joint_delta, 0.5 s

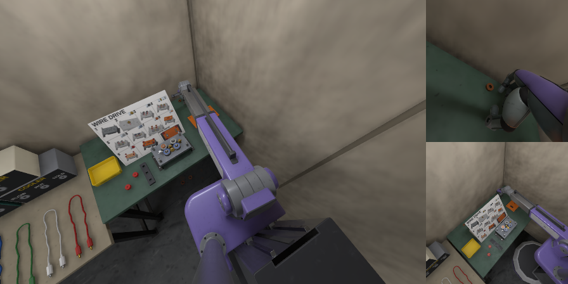R joints 4 80 231 1 -43 -2, 860 -39 37, -1 0 -100, 100 -5 -1, 15, tips 17 24 104, 18 72 105, 6 36 87, -9 31 78, -18 32 70. Torso joints 713. Base. Camera 16 140 826, 45 -23 -86, -46 -89 0

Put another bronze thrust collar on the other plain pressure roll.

R482490545456511575501t500500500i500500500m500500500r500500500l500500500 B500500500
